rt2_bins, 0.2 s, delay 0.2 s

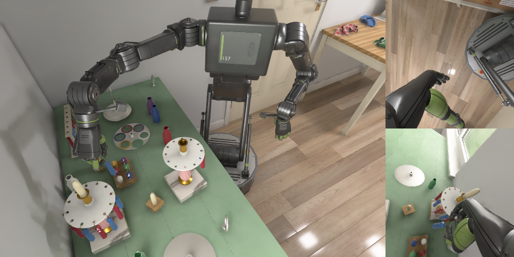R 636 -411 1030, -19 -2 -98, 98 7 -19, 3, tips 18 34 106, 19 58 108, 7 45 63, -10 42 56, -22 42 51. L 85 267 698, -78 7 -62, -62 -20 76, 96, tips 15 12 123, 21 -106 124, 4 -106 125, -13 -107 122, -28 -104 102. Base. Camera 1026 -65 1630, -68 -10 -73, -13 99 -1

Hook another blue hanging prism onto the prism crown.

0 134 164 125 129 125 156 255 128 128 128 128 128 128 128 128 128 128 128 128 128 128 128 128 128 128 128 128 128 0 128 128 128 128 128 128 128 128 128 128 128 128 128 128 128 128 128 128
